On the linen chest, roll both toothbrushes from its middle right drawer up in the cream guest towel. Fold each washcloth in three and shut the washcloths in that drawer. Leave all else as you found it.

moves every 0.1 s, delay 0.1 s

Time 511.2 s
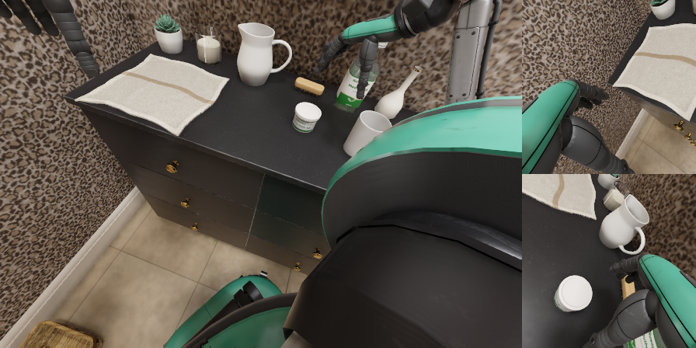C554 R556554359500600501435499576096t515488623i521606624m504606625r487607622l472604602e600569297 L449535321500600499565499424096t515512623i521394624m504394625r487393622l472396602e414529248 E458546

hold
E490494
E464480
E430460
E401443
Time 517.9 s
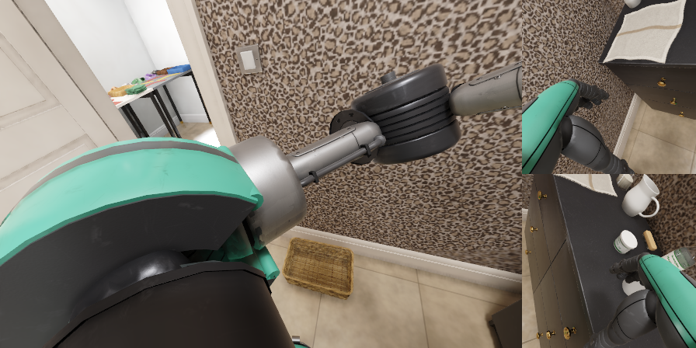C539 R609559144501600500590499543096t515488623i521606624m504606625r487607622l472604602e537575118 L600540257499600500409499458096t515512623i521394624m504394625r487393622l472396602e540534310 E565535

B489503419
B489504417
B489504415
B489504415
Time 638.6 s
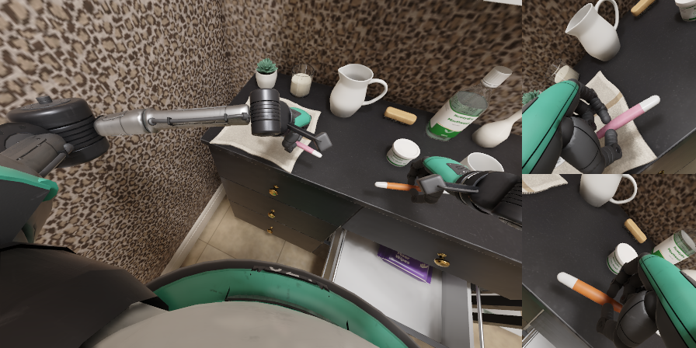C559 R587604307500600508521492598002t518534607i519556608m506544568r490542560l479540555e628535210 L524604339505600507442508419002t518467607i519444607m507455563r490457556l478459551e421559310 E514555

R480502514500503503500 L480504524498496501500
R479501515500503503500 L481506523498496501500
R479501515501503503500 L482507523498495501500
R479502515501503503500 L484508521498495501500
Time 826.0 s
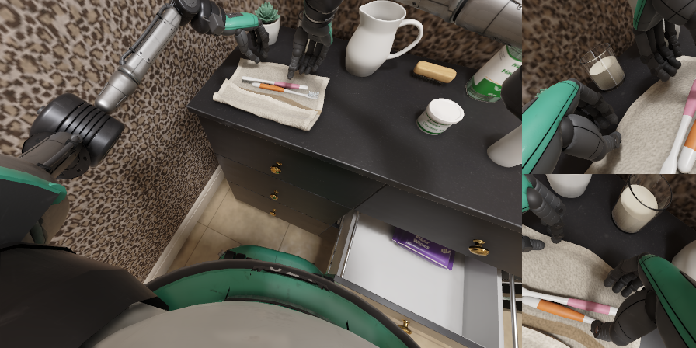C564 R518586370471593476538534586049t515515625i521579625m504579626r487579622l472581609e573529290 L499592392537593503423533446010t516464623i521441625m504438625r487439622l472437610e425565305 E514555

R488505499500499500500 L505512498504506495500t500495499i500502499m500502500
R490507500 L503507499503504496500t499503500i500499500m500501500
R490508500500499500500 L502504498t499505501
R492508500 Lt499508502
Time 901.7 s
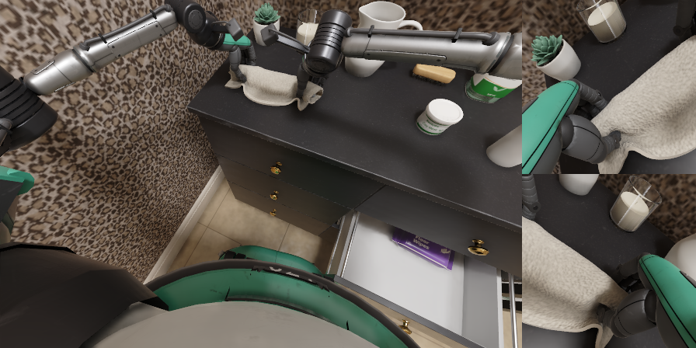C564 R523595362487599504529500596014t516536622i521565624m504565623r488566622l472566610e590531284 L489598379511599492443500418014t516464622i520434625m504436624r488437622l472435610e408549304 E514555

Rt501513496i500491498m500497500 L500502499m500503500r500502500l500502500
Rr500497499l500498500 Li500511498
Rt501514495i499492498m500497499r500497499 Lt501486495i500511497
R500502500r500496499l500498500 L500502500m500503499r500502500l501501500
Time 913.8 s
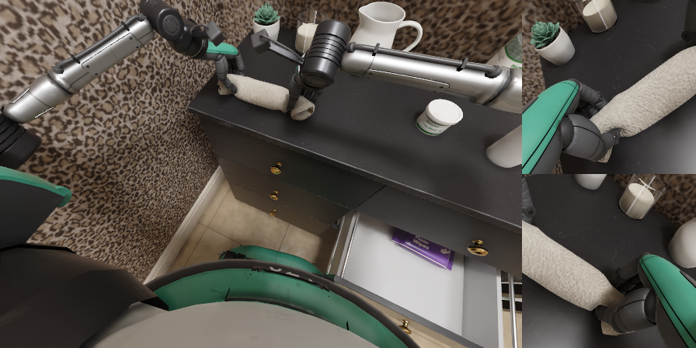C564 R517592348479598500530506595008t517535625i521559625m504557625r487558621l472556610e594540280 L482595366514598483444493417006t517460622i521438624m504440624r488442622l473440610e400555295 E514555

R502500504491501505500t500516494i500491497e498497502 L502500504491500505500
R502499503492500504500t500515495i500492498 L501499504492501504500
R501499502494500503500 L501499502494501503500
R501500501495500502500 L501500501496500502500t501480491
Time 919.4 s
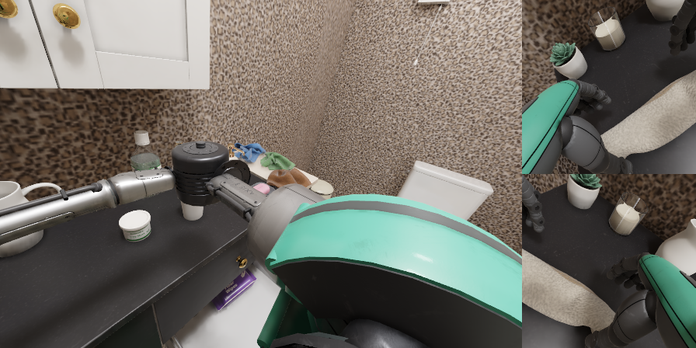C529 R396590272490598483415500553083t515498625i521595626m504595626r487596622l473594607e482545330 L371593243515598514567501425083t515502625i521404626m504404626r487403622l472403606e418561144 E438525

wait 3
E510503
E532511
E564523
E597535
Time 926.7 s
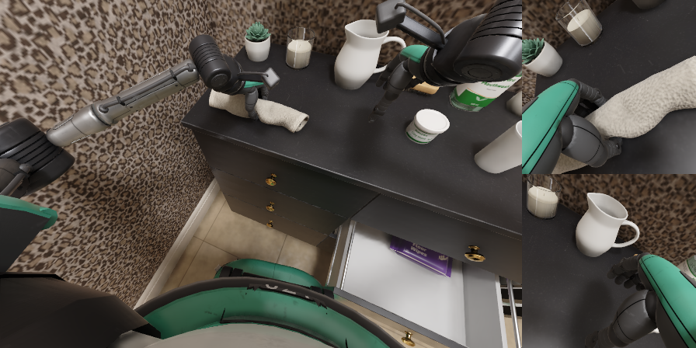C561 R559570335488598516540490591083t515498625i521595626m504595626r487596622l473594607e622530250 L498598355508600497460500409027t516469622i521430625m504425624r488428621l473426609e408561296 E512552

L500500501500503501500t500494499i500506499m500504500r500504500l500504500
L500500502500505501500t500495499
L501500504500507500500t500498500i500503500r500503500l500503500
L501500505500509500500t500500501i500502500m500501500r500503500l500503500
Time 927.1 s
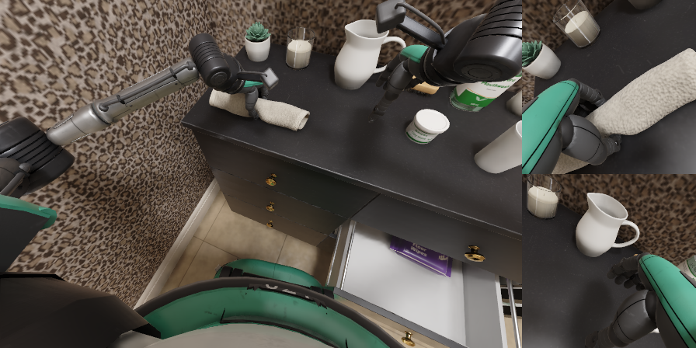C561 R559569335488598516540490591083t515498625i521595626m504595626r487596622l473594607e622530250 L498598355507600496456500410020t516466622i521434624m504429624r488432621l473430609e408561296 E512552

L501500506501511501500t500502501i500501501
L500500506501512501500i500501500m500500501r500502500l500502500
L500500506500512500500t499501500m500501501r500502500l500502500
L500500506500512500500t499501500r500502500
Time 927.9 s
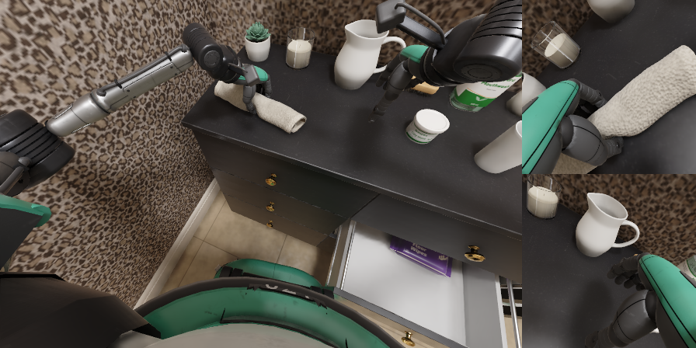C561 R559569335488598516540490591083t515498625i521595626m504595626r487596622l473594607e622530250 L498598360504600496430500429024t516471624i521434625m504432625r488436622l472435609e409559298 E512552

L499500506501512500500
L499500506501512501500r500501500l500501500
L499500506501512501500
L498500506501512500500
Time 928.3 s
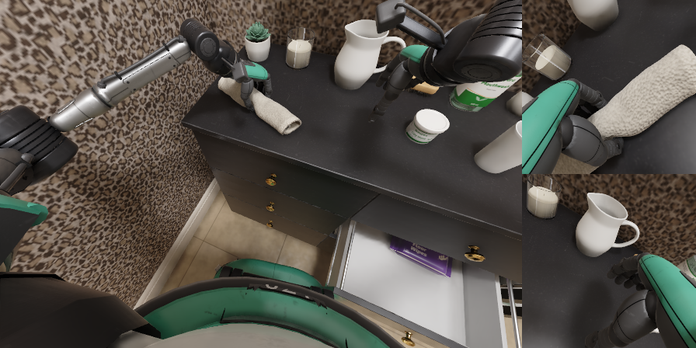C561 R559569335488598516540490591083t515498625i521595626m504595626r487596622l473594607e622530250 L498598363503600496418500442025t516472624i521434626m504431625r488437622l472435609e410558299 E512552

L498501506501512500500
L498501506501512501500
L497501506501512501500
L496501507501511501500
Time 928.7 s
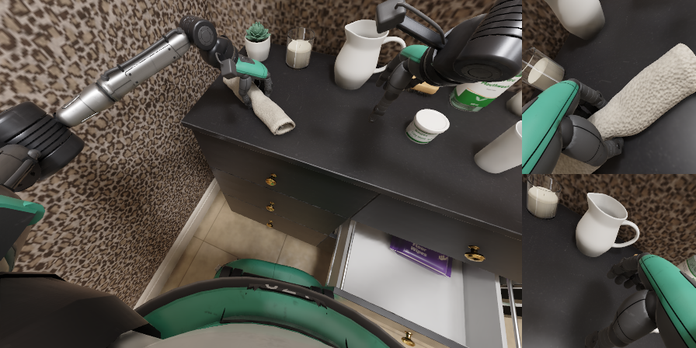C561 R559569335488598516540490591083t515498625i521595626m504595626r487596622l473594607e622530251 L497598365502600497409501458025t516472624i521434626m504431625r488437622l472436609e413558301 E512552

L496501507501511501500
L496501506501511501500
L496501505501510501500e505496505
L497501504501508501500
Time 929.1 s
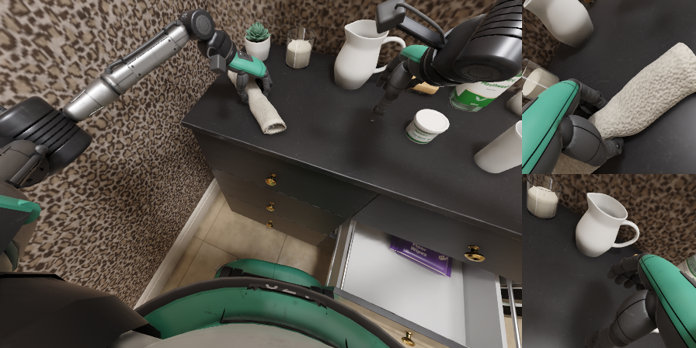C561 R559569335488598516540490591083t515498625i521595626m504595626r487596622l473594607e622530250 L496598368501600499404501473025t516472624i521434626m504431625r488437622l472436609e416558303 E512552

L497502504501506501500
L498502502501504500500
hold
hold
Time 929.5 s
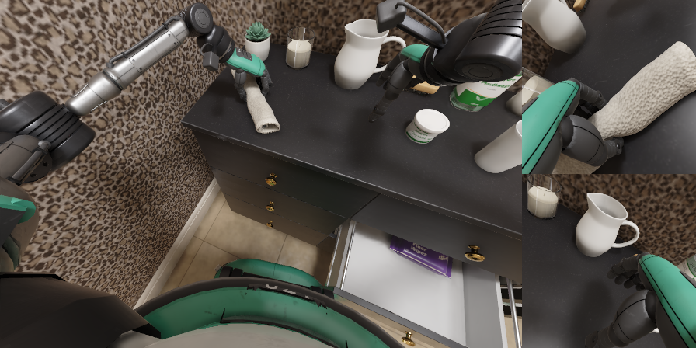C561 R559569335488598516540490591083t515498625i521595626m504595626r487596622l473594607e622530250 L495598369501600500402501483025t516472624i521433626m504431625r488437622l472436609e417557304 E512552

hold
hold
hold
hold
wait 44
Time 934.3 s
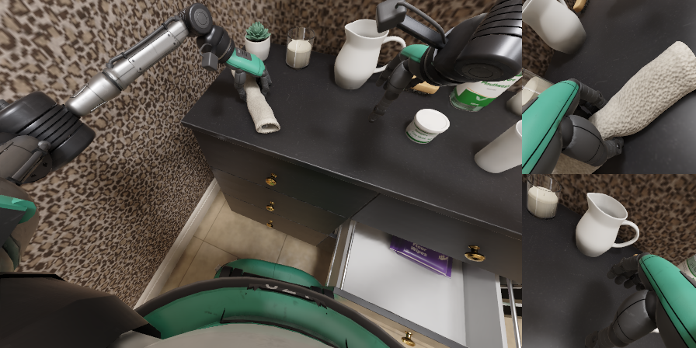C561 R559569335488598516540490591083t515498625i521595626m504595626r487596622l473594607e622530250 L495598369501600500401501483025t516472624i521433626m504431625r488437622l472436609e417557304 E512552

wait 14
L499502501500501501500
L498502501500504501500
L497502502500506501500
L497502502500508501500
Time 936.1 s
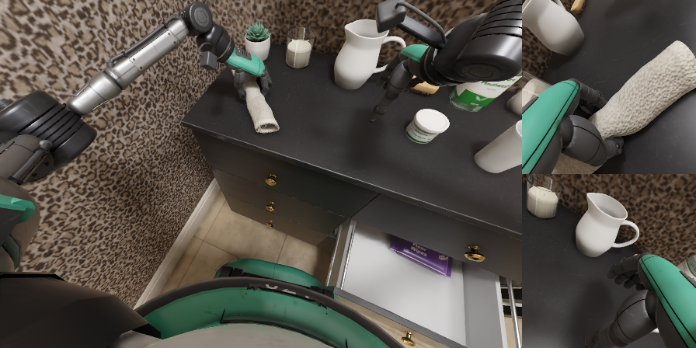C561 R559569335488598516540490591083t515498625i521595626m504595626r487596622l473594607e622530251 L494598370501600500401501487026t516472624i521432626m504431625r488437622l472436609e417557304 E512552

L495502503500510501500
L493502503500511501500i500502499
L492502503501512501500
L492502503501512501500
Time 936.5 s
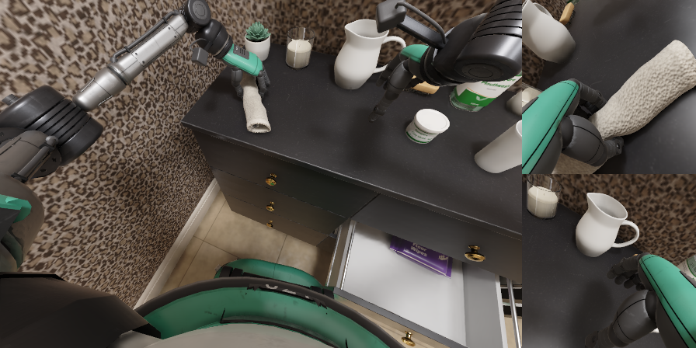C561 R559569335488598516540490591083t515498625i521595626m504595626r487596622l473594607e622530250 L493598371501600501400501501026t516472624i521432626m504431625r488437622l472436609e420556306 E512552

L491502504500512501500
L491502504500511500500
L489502504500510501500
L487501505500509501500
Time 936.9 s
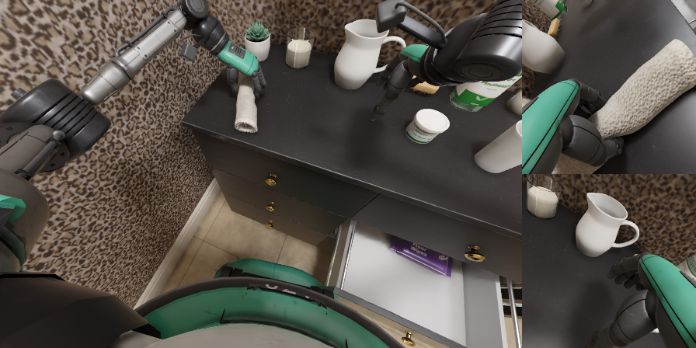C561 R559569335488598516540490591083t515498625i521595626m504595626r487596622l473594607e622530250 L489598372501600502402501518026t516472624i521432625m504431625r488437622l472436609e424555308 E512552

L486502505500509501500
L486502505500508501500
L486502505500506501500
L487502505
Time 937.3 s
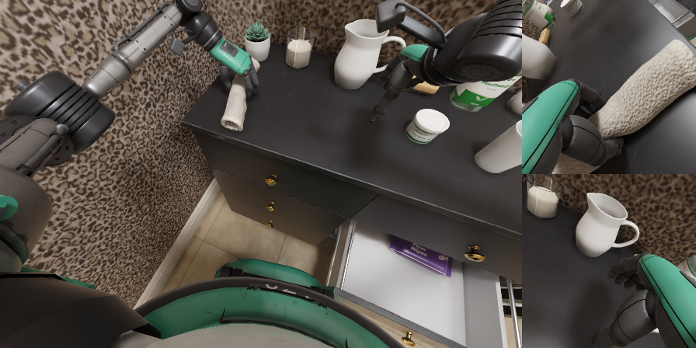C561 R559569335488598516540490591083t515498625i521595626m504595626r487596622l473594607e622530250 L484598374501600502405501530026t516472624i521432625m504431625r488437622l472436609e426553309 E512552

L488502504500502501500
L489502504
L491502504
L494502503500500501500
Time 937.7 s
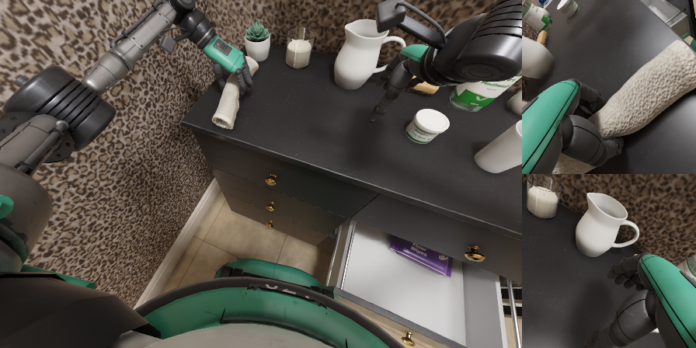C561 R559569335488598516540490591083t515498625i521595626m504595626r487596622l473594607e622530250 L480598376501600502405501532026t516472624i521432625m504431625r488437622l472436609e427552310 E512552

L496502501
hold
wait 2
Lt499500500i500501500m500499500r500499500l500499500
Lt499504500i500497500m500497500r500494500l500494500
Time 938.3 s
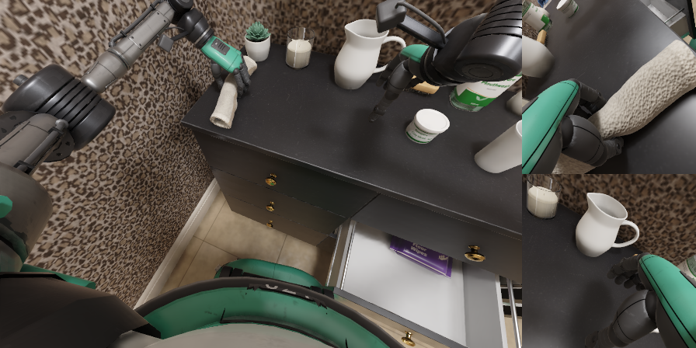C561 R559569335488598516540490591083t515498625i521595626m504595626r487596622l473594607e622530250 L479598377501600502406501533026t516472624i521432625m504431625r488437622l472436609e427551310 E512552

Lt499509500i500493500m500494500r500490500l500489500
Lt500509500i500492500m500494500r500490500l500488500
Lt500507500i500492500r500492500
Li500492500l500496500
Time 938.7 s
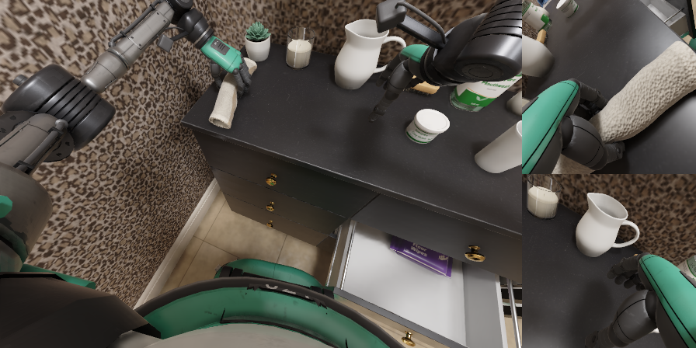C561 R559569335488598516540490591083t515498625i521595626m504595626r487596622l473594607e622530250 L479598377501600502405500533037t515479624i521429625m504426625r488428622l472425609e428551310 E512552

Lt500503500
Li501495500
Lt500507500i501492500m500494500r500495500l500495500
Lt500509500i501490500m500491500r500493500
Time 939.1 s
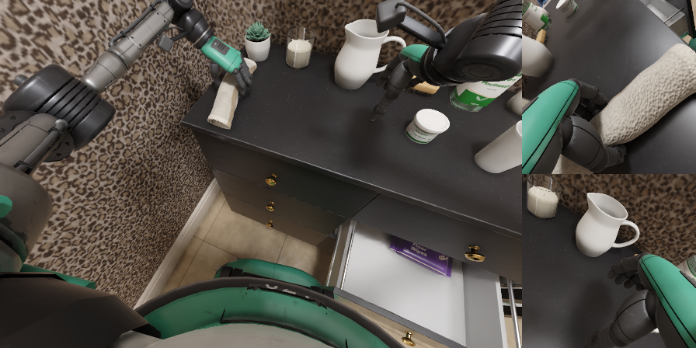C561 R559569335488598516540490591083t515498625i521595626m504595626r487596622l473594607e622530250 L479598377501600502406500533044t515483624i521423625m504424625r488424622l472422609e427551310 E512552

Lt500509500i500491500m500491500l500495500
Lt500506500i500494500m500493500
Lt500504500i499493500m500491500r500496500l500495500
Lt500503500i499492500m500489500r500494500l501496500
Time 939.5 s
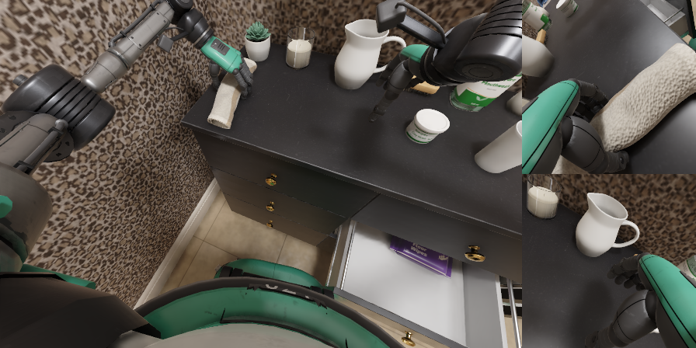C561 R559569335488598516540490591083t515498625i521595626m504595626r487596622l473594607e622530250 L479598377501600502406500533063t515492624i522413625m504416625r487417622l472416609e427551310 E512552

Ll501498500
Li500499500m500494500l500497499
Lt500506500i500500501m500492500r500494500l500494498
Lt500507500
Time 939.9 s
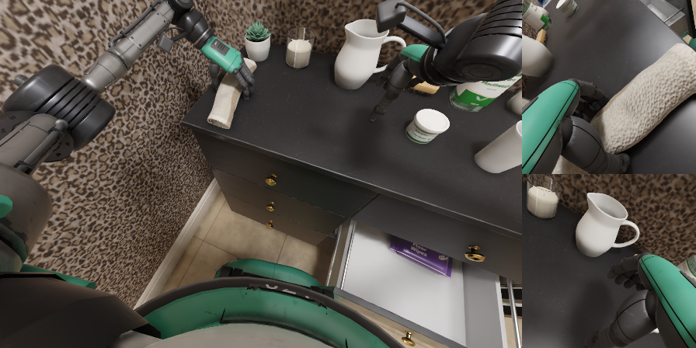C561 R559569335488598516540490591083t515498625i521595626m504595626r487596622l473594607e622530250 L479598377501600502406500533073t515495624i521406625m504407624r487411622l473411609e427551310 E512552

Lt500507500i500501500
Lt500502500m500501501
L500498500i501500500m500504501l500499500
L500494500m500506501
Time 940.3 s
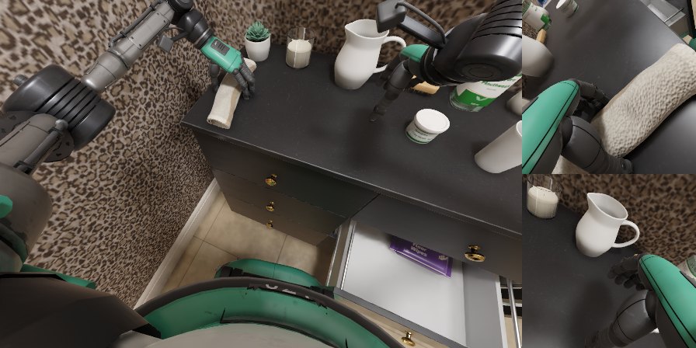C561 R559569335488598516540490591083t515498625i521595626m504595626r487596622l473594607e622530250 L479598377501600502405501533084t515502624i521406625m504401625r487406622l473406607e427551310 E512552

L500487501i500499500m500504500r500498500l500498499
L500480500m500501500
L500476499500499500500t500501500i500498500m500498500r500498500l499497499
L500475499499497500500l499497499
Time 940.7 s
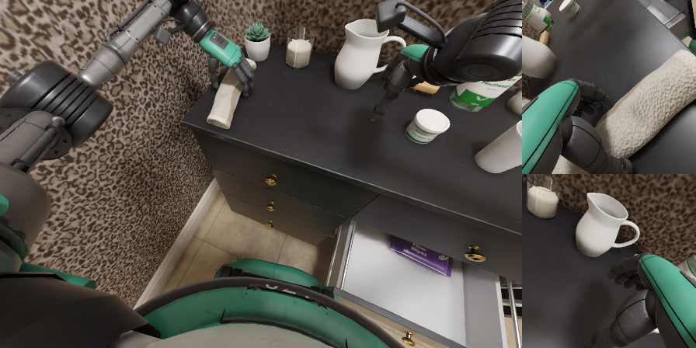C561 R559569335488598516540490591083t515498625i521595626m504595626r487596622l473594607e622530250 L479593377501600502405500533081t515501624i521406625m504406625r487405622l473406607e427550310 E512552

L501476499499492499500i500499500m500499500e490492499
L501479498498486498500e483496495
L501481495497482498500e479500492
L502483493497481498500e478502490
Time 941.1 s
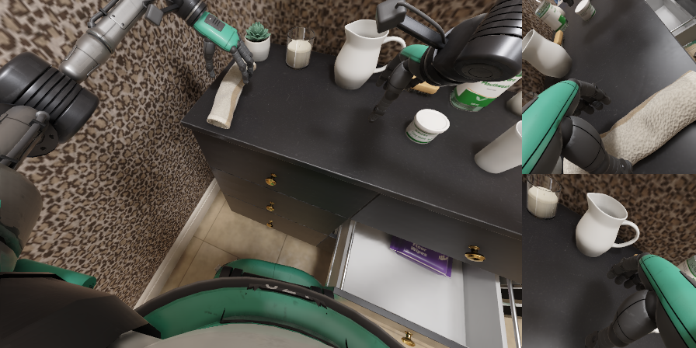C561 R559569335488598516540490591083t515498625i521595626m504595626r487596622l473594607e622530250 L479584376502600500402501522083t515502624i521404625m504404625r487404622l472403606e423547310 E512552

L504484491497481497500
L505485490497481497500
L505487490497481498500
L505488490497481498500
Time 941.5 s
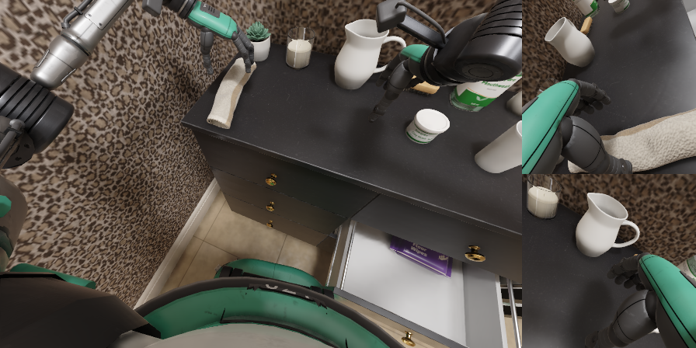C561 R559569335488598516540490591083t515498625i521595626m504595626r487596622l473594607e622530250 L481577373505600497400505494083t515502624i521404625m504404625r487404622l472403606e414548306 E512552

L506489491498481497500
L507490492498481497500
L508491493498481497500
L509492493498481497500
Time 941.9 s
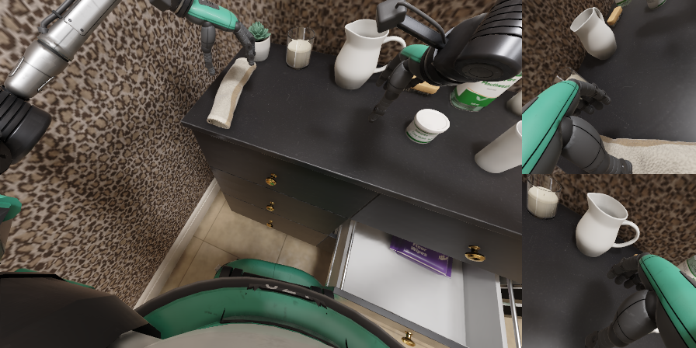C561 R559569335488598516540490591083t515498625i521595626m504595626r487596622l473594607e622530250 L483573369509599495406507467083t515502624i521404625m504404625r487404622l472403606e407548301 E512552

L509493493499481496500
L510493493500481496500
L511493492500481496500
L512494492499481496500e493495496
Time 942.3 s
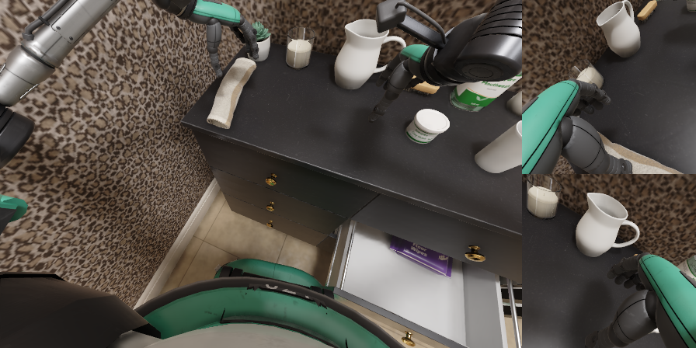C561 R559569335488598516540490591083t515498625i521595626m504595626r487596622l473594607e622530250 L487570366515599497419511442083t515502624i521404625m504404625r487404622l472403606e402548298 E512552

L512495493499483496500
L511496494499484497500
L509497495499487498500
L508498496500490498500
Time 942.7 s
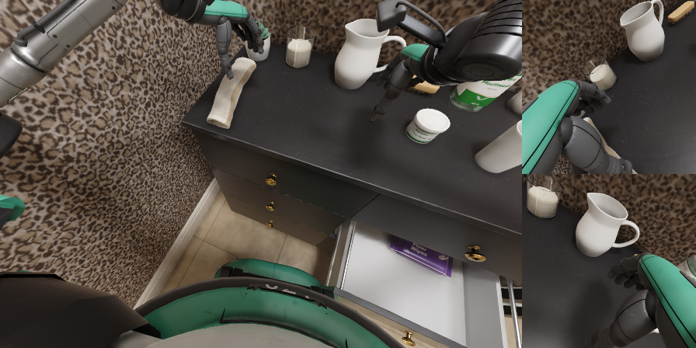C561 R559569335488598516540490591083t515498625i521595626m504595626r487596622l473594607e622530250 L492567363521598500437513424083t515502624i521404625m504404625r487404622l472403606e401546297 E512552

L505499497500494498500
hold
hold
hold
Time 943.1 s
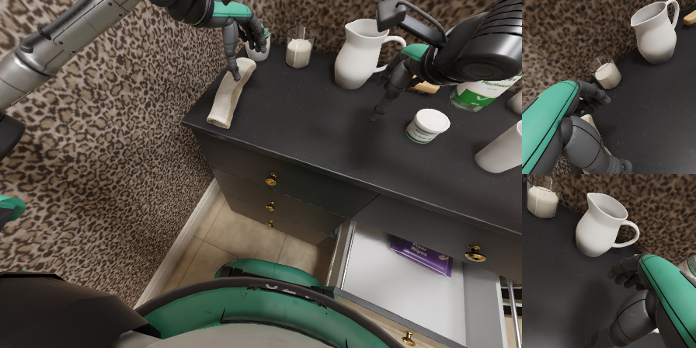C561 R559569335488598516540490591083t515498625i521595626m504595626r487596622l473594607e622530250 L494567362523597502445514418083t515502624i521404625m504404625r487404622l472403606e401547297 E512552

E493499
E471496
E439493
E405489
E377486
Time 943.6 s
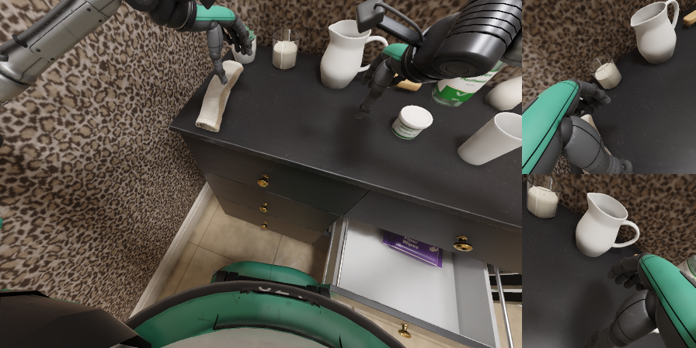C560 R549569340487598515532490594083t515498625i521595626m504595626r487596622l473594607e620530261 L482567361522597504453514413083t515502624i521404625m504404625r487404622l472403606e395547287 E507551

E360483
E356483
E366484
E389487
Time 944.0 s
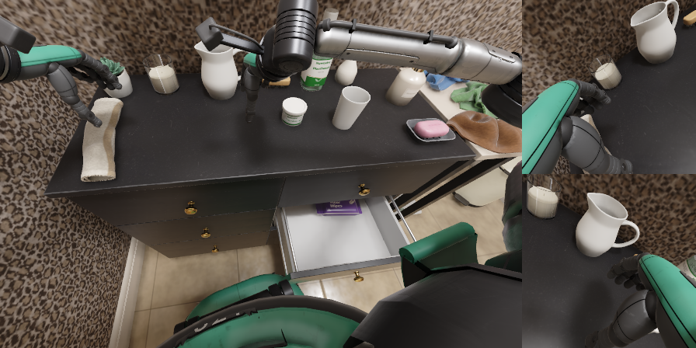C556 R488570348481598506479490597083t515498625i521595626m504595626r487596622l473594607e589531317 L420568332517597515504514401083t515502624i521404625m504404625r487404622l472403606e383548224 E476548

E424491
hold
hold
hold
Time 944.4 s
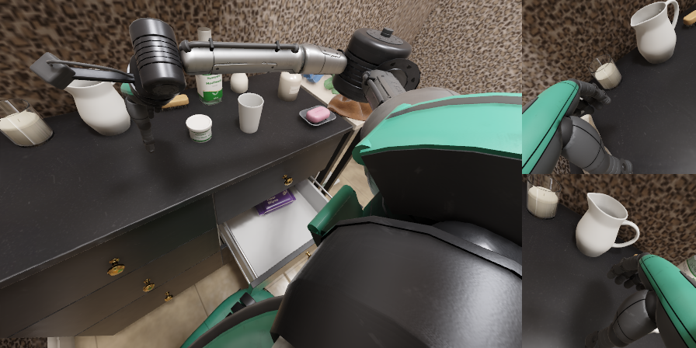C551 R446572334480598498444490582083t515498625i521595626m504595626r487596622l473594607e551533343 L389569293511597520541514410083t515502624i521404625m504404625r487404622l472403606e395549179 E453545

hold
hold
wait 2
B498498498
B491494494
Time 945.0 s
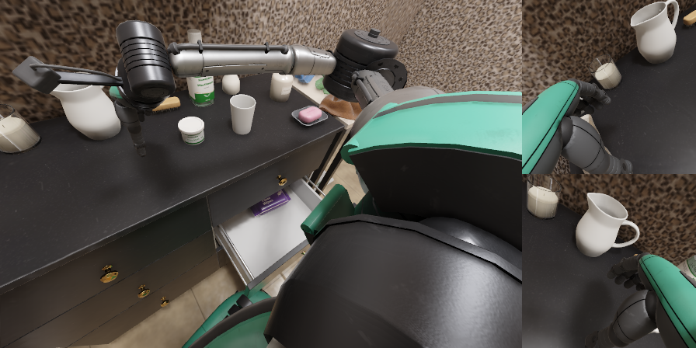C551 R444572332480598498442490581083t515498625i521595626m504595626r487596622l473594607e549533344 L388569291510597520543514411083t515502624i521404625m504404625r487404622l472403606e396549177 E452545

B481488487
B471481479
B463476473
B457472470
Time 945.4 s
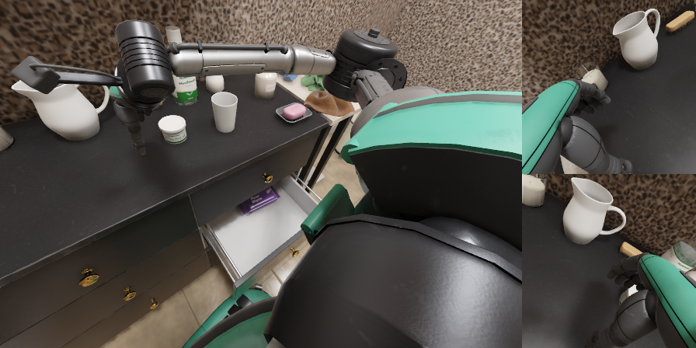C551 R444572332481598498442490581083t515498625i521595626m504595626r487596622l473594607e546533345 L388570290511597520543514411083t515502624i521404625m504404625r487404622l472403606e395549176 E452545

B454471467
B454470466
B455471467
B459473471
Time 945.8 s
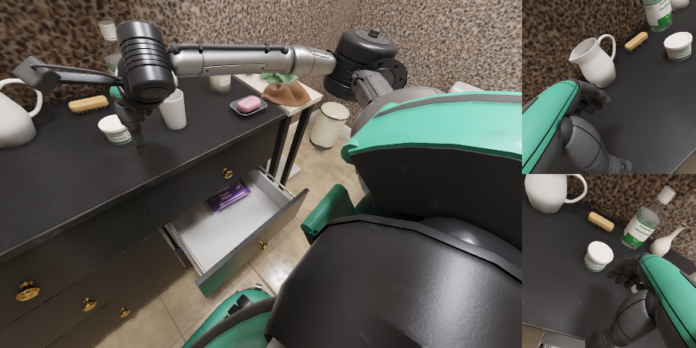C551 R444572332480598498442490581083t515498625i521595626m504595626r487596622l473594607e544533345 L388569291510597520543514411083t515502624i521404625m504404625r487404622l472403606e394549176 E452545

B465478475
B474483481
B484489488
B494494495
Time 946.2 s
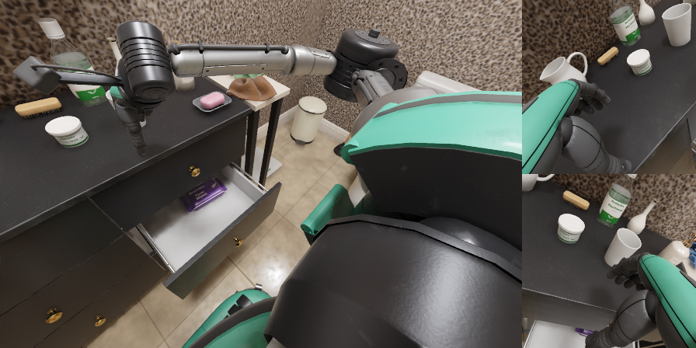C551 R443571332480598498442490581083t515498625i521595626m504595626r487596622l473594607e546533344 L387569291510597520543514411083t515502624i521404625m504404625r487404622l472403606e394549177 E452545

B499493499
L497501501 B500485501
B499475501
B499466500
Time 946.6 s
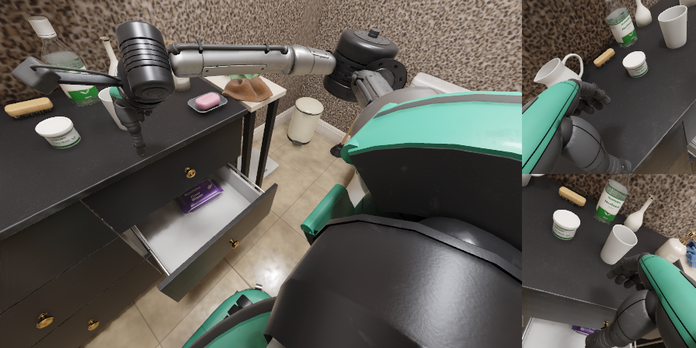C551 R444572332481598498442490581083t515498625i521595626m504595626r487596622l473594607e549533344 L388570291511597521543514411083t515502624i521404625m504404625r487404622l472403606e397549177 E452545

B498458500
B498451500
B499446500
B499442500
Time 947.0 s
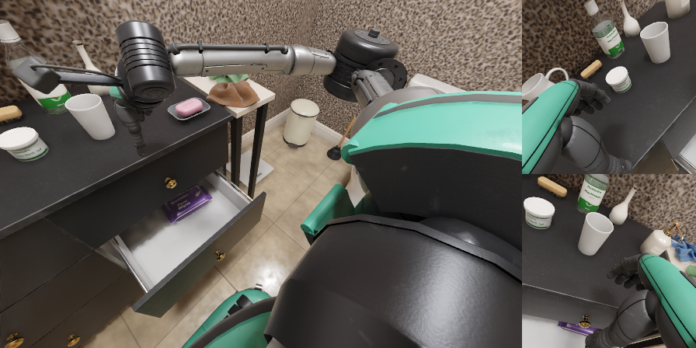C551 R444572332480598498442490581083t515498625i521595626m504595626r487596622l473594607e547533342 L388569291510597520543514411083t515502624i521404625m504404625r487404622l472403606e394549175 E452545

B498439501
B498438501
B498439500
B498442500
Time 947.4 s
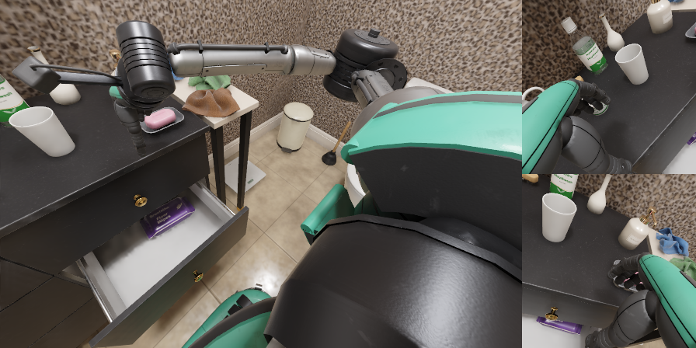C551 R444572332480598498442490581083t515498625i521595626m504595626r487596622l473594607e546533341 L387569291510597520543514411083t515502624i521404625m504404625r487404622l472403606e394549175 E452545

B498447500
B499453500
B499460500
B499469500
